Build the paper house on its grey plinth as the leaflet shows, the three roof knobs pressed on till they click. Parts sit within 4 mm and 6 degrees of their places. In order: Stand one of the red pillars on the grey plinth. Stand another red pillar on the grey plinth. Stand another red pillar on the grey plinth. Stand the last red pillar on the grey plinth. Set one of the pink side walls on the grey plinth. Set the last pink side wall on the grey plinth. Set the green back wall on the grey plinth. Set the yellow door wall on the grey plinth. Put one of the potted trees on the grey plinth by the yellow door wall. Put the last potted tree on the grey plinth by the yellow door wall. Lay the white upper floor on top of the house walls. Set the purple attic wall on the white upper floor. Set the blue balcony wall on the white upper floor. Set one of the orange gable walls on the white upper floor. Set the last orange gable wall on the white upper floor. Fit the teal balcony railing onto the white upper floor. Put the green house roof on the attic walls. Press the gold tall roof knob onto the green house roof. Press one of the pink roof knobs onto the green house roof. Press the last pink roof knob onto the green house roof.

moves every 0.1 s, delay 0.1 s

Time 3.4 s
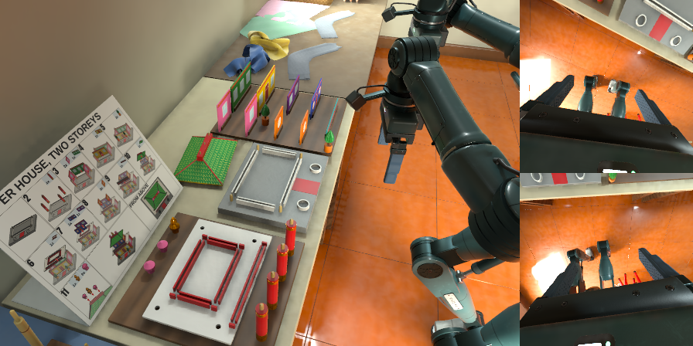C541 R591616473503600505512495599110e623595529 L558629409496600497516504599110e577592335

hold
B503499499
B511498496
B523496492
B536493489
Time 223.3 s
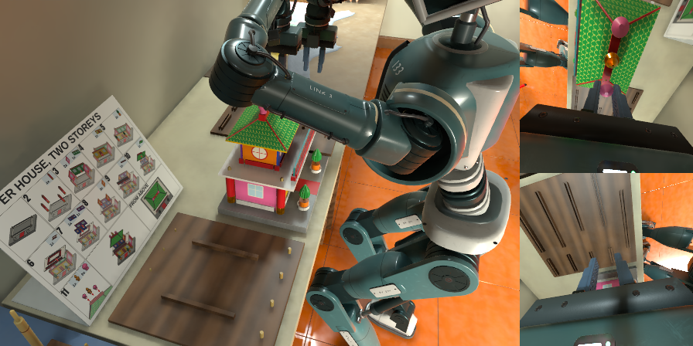C541 R540639525504600496595495470030e602585565 L503619467503600495406504533022e491574396

L501506499
L500507499
L499505499
L500504499
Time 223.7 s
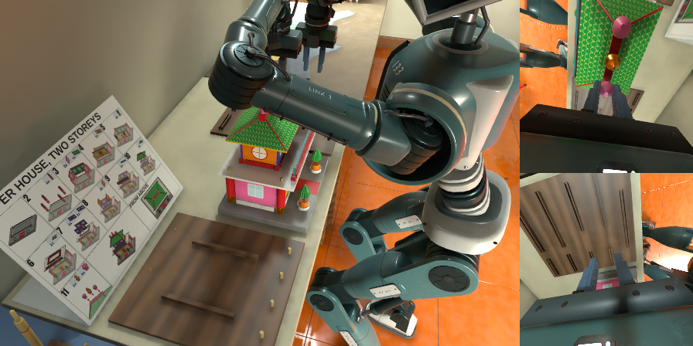C541 R540639525504600496595495470030e602585565 L503622466503600495406504533022e491575396

L500504500e501498498
L500505500
L500504500
hold
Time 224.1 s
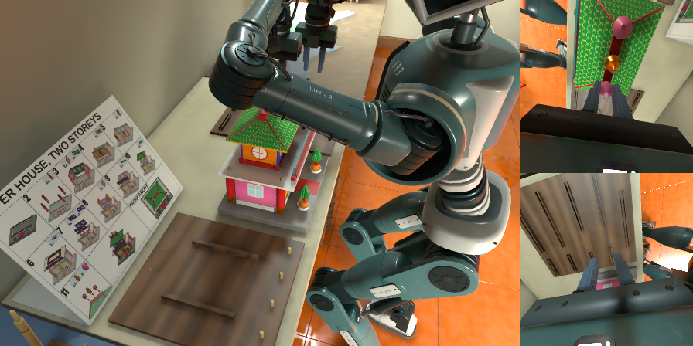C541 R540639525504600496595495470030e602585565 L504623466503600495406504533022e491575395

hold
L500499499
L500494499
L500491499
L501492500
L501495501
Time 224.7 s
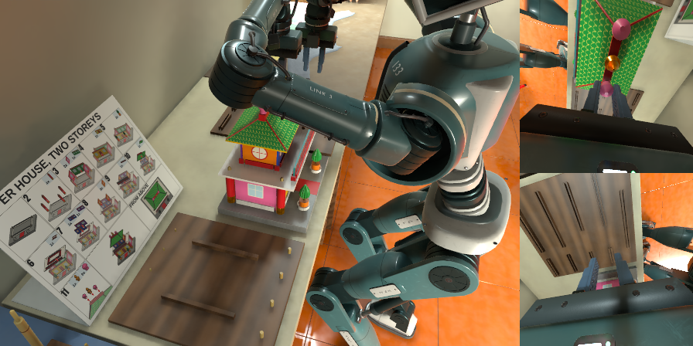C541 R540639525504600496595495470030e602585565 L503621466503600495406504533022e491574395

L500497501
hold
hold
hold
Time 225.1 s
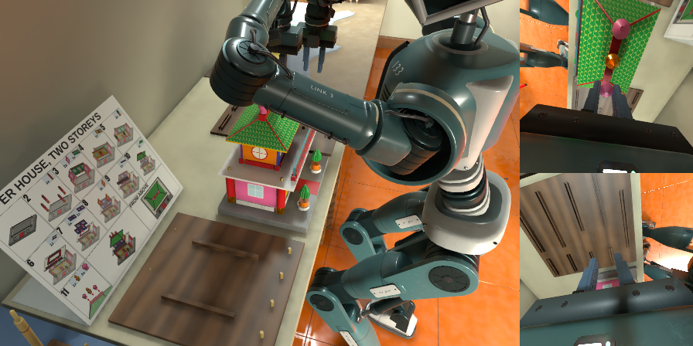C541 R540639525504600496595495470030e602585565 L504619466503600495406504533022e491573396

L499503500
L499507501
L500508501
L501506501
L501504500
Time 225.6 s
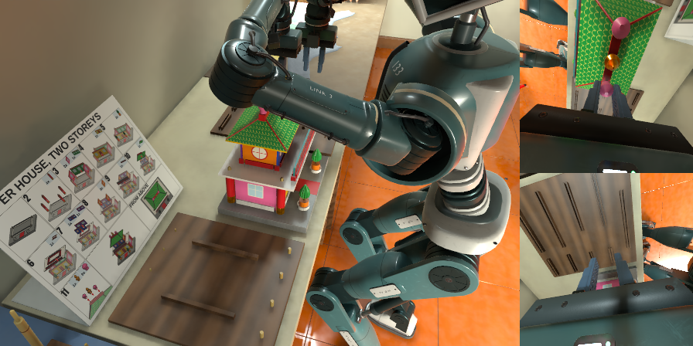C541 R540639525504600496595495470030e602585565 L503621466503600495406504533022e491574396

L500504500
L499505500
L499504501
L500502500
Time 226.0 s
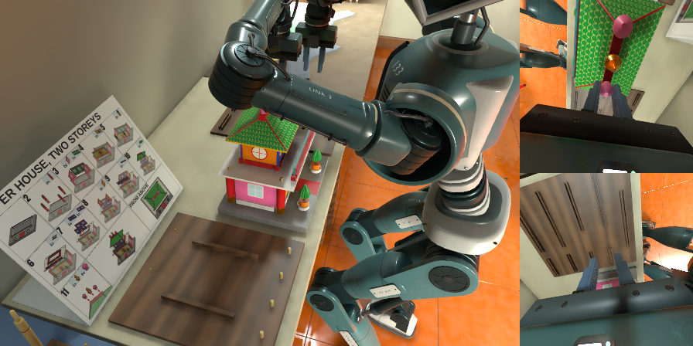C541 R540639525504600496595495470030e602585565 L503623467503600495406504533022e491575396

L500501500
hold
L500500500
hold
L500502500
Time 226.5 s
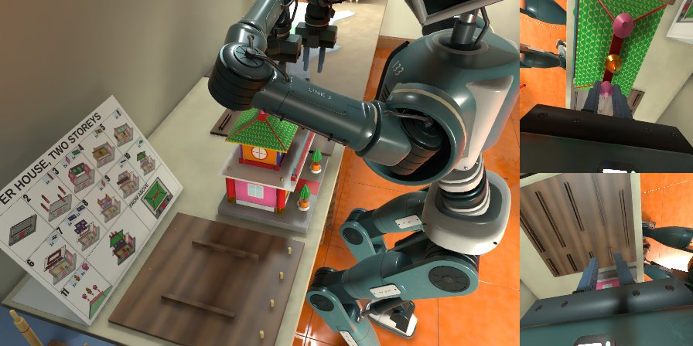C541 R540639525504600496595495470030e602585565 L503624467503600495406504533022e490576396

L500504501
L501505500
L501504500
hold
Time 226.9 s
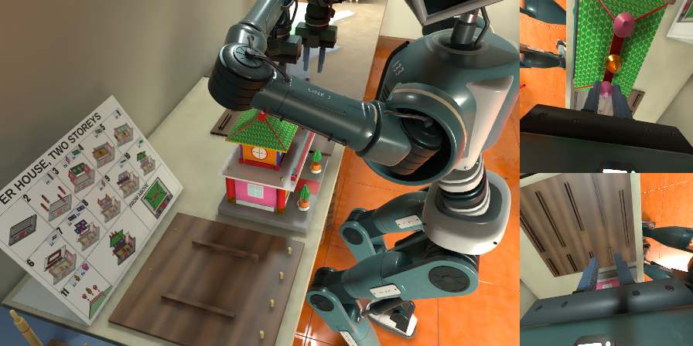C541 R540639525504600496595495470030e602585565 L504625467503600495406504533022e490576396

L500503500
L500501500
L500499500
L500498500
L500497500
hold
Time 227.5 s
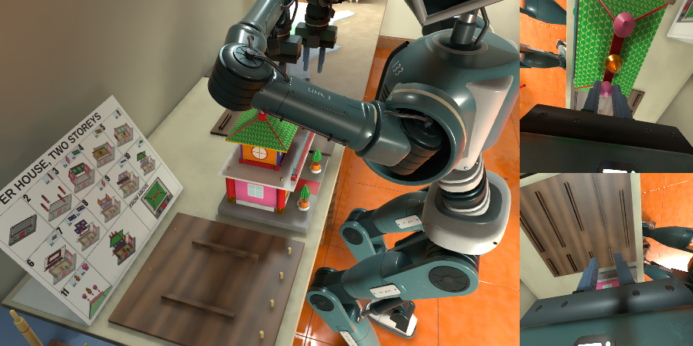C541 R540639525504600496595495470030e602585565 L504624467503600495406504533022e490576396

hold
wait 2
L501501499
L501502499
L500503500500500500518
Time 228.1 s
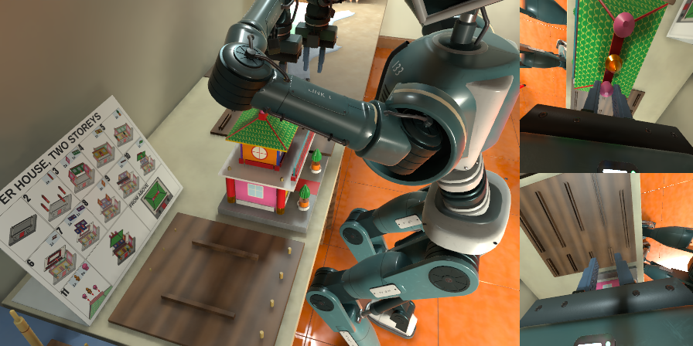C541 R540639525504600496595495470030e602585565 L504624467503600495406504533022e490576396

L500503501
hold
hold
L500499500
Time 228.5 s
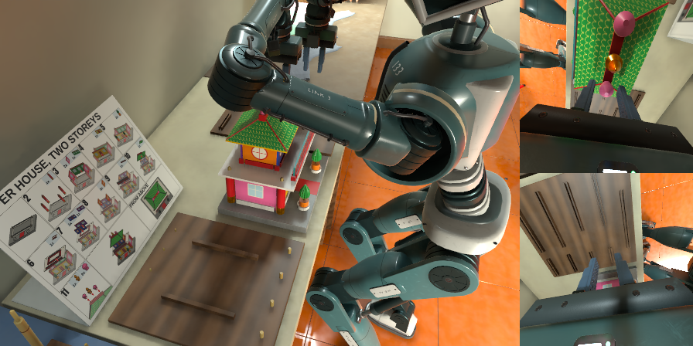C541 R540639525504600496595495470030e602585565 L504625467503600495406504533040e490576396

L500494500
L500488500
L500478501
L502471505
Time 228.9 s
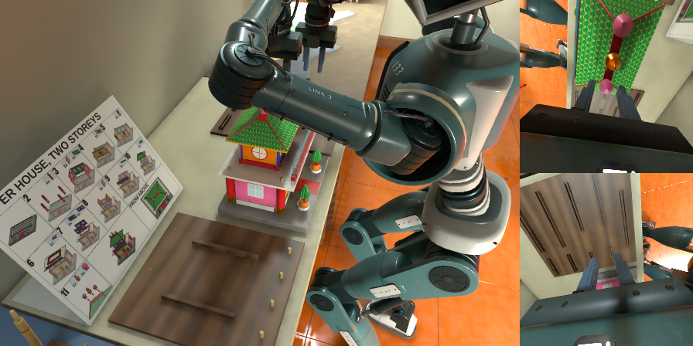C541 R540639525504600496595495470030e602585565 L504621467503600495406504533040e491575396

L506469518
L510471532
L512476542e516483542
L513482545e519485544
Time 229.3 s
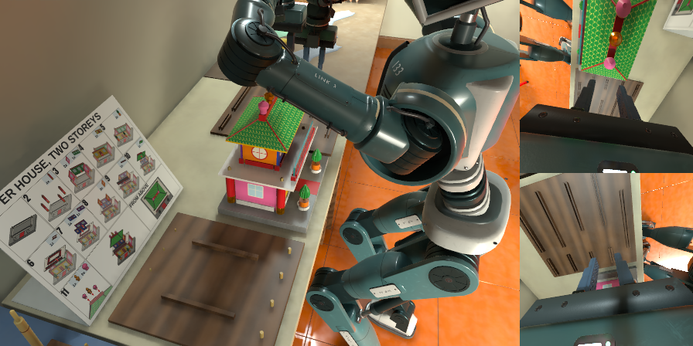C541 R540639525504600496595495470030e602585565 L507609476503600495406504533040e494569404

L514490541
L513498533
L508504521
L504508512
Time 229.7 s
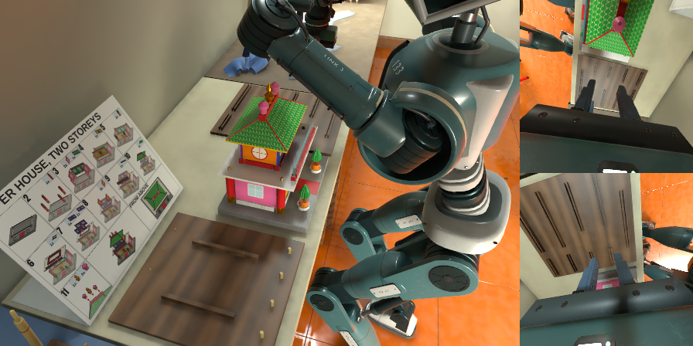C541 R540639525504600496595495470030e602585565 L512605492503600495406504533040e502565421

L501507506
L500505502
L499503500
L499502500
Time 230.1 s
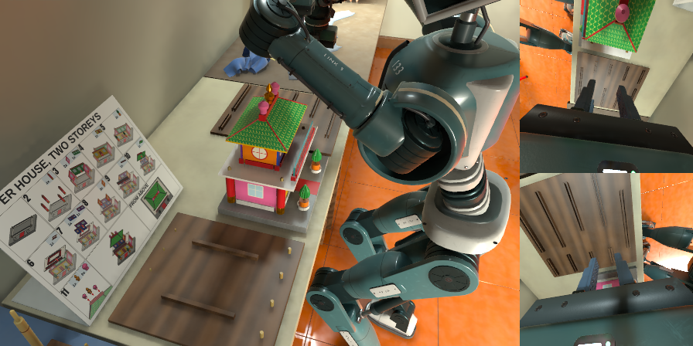C541 R540639525504600496595495470030e602585565 L513608494503600495406504533040e502566424

L499501500
L500501500
hold
hold
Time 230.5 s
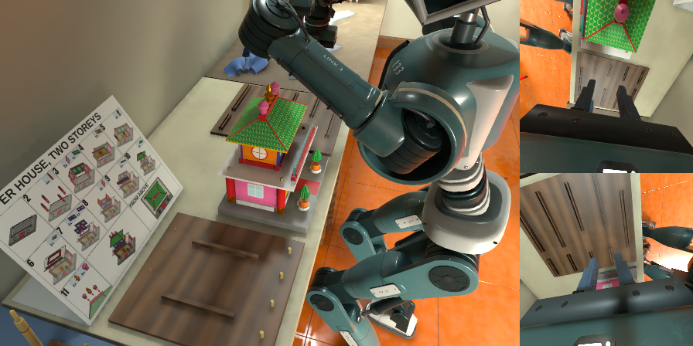C541 R540639525504600496595495470030e602585565 L512608494503600495406504533040e502567424

hold
hold
hold
hold
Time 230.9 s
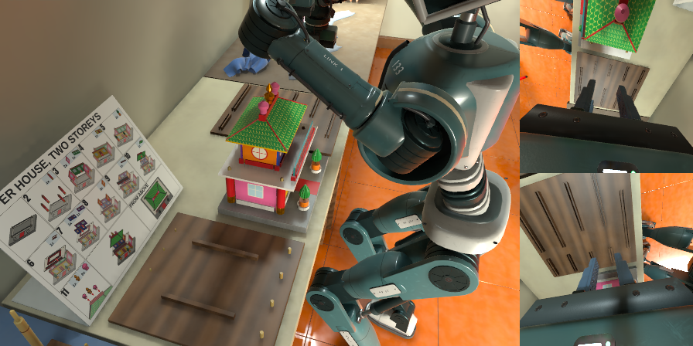C541 R540639525504600496595495470030e602585565 L512608494503600495406504533040e502567424

hold
hold
hold
hold
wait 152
done
